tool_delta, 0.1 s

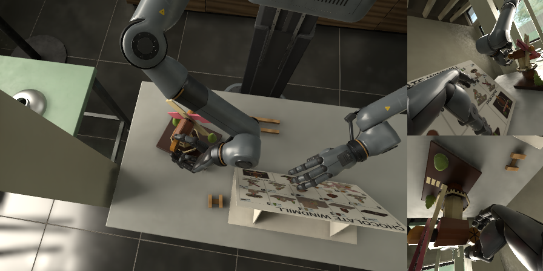R -95 778 221, -89 4 44, -20 85 -48, 51, tips 17 13 123, 27 80 125, 6 80 125, -13 41 65. L 279 809 159, -60 79 -13, 64 58 50, 96, tips 17 13 122, 29 -106 123, 6 -107 125, -18 -107 121. Base. Camera 957, -2 95 31, 100 2 0

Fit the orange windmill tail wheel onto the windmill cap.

R500500496500500500501t500500500i500501500m500500500r500500502 L500500500i500500500m500500500 B500500500
